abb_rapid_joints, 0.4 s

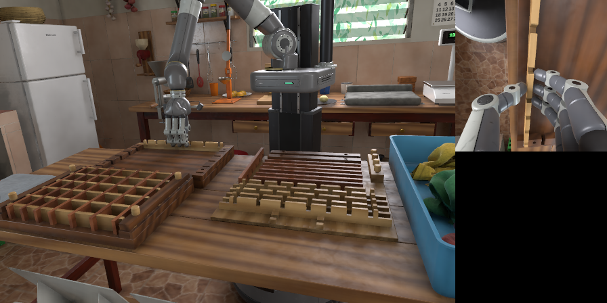R joints 44 37 4 124 5 19 -72, 413 -272 65, 10 4 -99, 95 28 10, 9, tips 0 -20 175, 30 13 178, 0 12 178, -30 12 177. Torso joints 830. Base. Camera 1355 626 418, -78 -55 -30, -56 82 -6
MoveAbsJ [44.4,37.4,4.0,123.6,5.2,19.1,-72.2], vmax, fine, tool0;
g_MoveTo 9.1;
Set_thumb [0.0,-19.9,175.2];
Set_index [30.3,12.9,177.8];
Set_middle [0.0,12.5,177.6];
Set_ring [-30.3,12.1,177.4];
Set_torso [830.0];
Set_base [0.0,0.0,0.0];

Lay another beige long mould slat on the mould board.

MoveAbsJ [44.0,34.3,3.8,124.4,4.4,21.8,-72.3], vmax, fine, tool0;
g_MoveTo 10.1;
Set_thumb [0.0,-19.6,174.9];
Set_index [30.3,14.1,177.8];
Set_middle [0.0,13.7,177.6];
Set_ring [-30.3,13.4,177.4];
